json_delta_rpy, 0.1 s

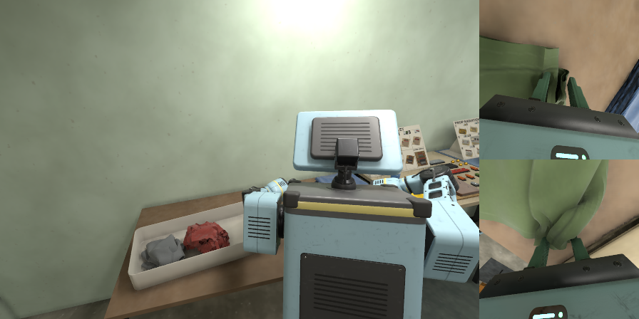R 447 -137 33, 0 0 -100, 100 -3 0, 40. L 676 170 33, 48 0 -88, 70 -61 38, 35. Base. Camera -587 117 906, 88 27 -40, 25 -96 -9

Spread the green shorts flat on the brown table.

{"right": {"position": {"x": -0.5, "y": 0.0, "z": 10.0}, "grip": 0.41}, "left": {"position": {"x": -2.6, "y": -0.7, "z": 10.0}, "grip": 0.37}}
